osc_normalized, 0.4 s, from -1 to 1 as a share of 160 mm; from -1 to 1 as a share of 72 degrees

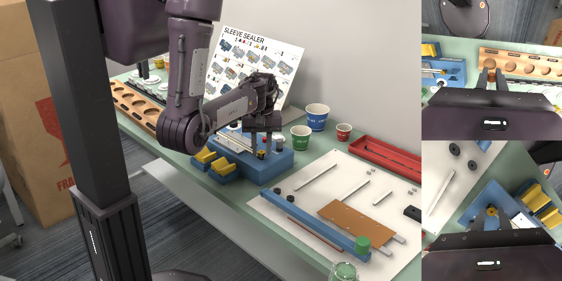R 328 -159 84, 0 -1 -100, -70 72 0, 29. L 248 295 225, 0 0 -100, 5 100 0, 17. Base. Camera -479 -870 779, 56 65 -52, 73 -68 -6

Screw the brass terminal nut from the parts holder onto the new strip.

[-0.002, 0.007, -0.003, 0.000, 0.001, 0.173, 0.48, 0.000, 0.000, 0.000, 0.000, 0.000, 0.000, 1.00, 0.000, 0.000, 0.000]
